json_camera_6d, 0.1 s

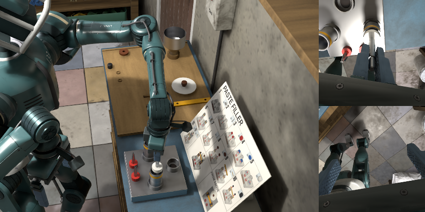R -253 185 988, -3 71 71, -30 67 -68, 110. L -5 157 1290, -3 70 71, -16 70 -70, 11. Base. Camera 1227, 3 -71 -71
{"right": {"position": [-0.253, 0.185, 0.988], "rotation": [0.954, 0.231, -0.189, -0.297, 0.670, -0.681], "gripper": 0.110}, "left": {"position": [-0.005, 0.157, 1.290], "rotation": [0.987, 0.133, -0.090, -0.158, 0.697, -0.699], "gripper": 0.011}, "base": [0.000, 0.000, 0.000]}

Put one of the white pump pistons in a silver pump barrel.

{"right": {"position": [-0.253, 0.185, 0.988], "rotation": [0.954, 0.231, -0.189, -0.297, 0.670, -0.681], "gripper": 0.110}, "left": {"position": [-0.007, 0.160, 1.292], "rotation": [0.987, 0.133, -0.090, -0.158, 0.697, -0.699], "gripper": 0.000}, "base": [0.000, 0.000, 0.000]}
